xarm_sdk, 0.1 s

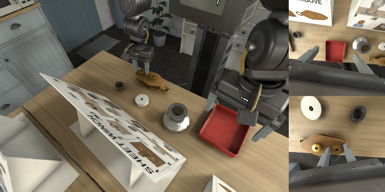R 459 -44 62, 0 0 -100, 44 -90 0, 42. L 524 372 192, 0 0 -100, 0 -100 0, 110. Base. Camera 795 387 546, -39 -50 -78, -73 68 -8
right.set_servo_cartesian([459.4, -44.2, 61.8, 179.9, 0.0, 26.0])
right.set_gripper_position(321)
left.set_servo_cartesian([524.5, 372.0, 192.4, 180.0, 0.0, 0.0])
left.set_gripper_position(850)
base.move(0.0, 0.0, 0.0)

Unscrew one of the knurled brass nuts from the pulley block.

right.set_servo_cartesian([459.5, -44.0, 61.7, 179.9, 0.0, 26.1])
right.set_gripper_position(12)
left.set_servo_cartesian([524.5, 371.8, 192.5, 180.0, 0.0, 0.0])
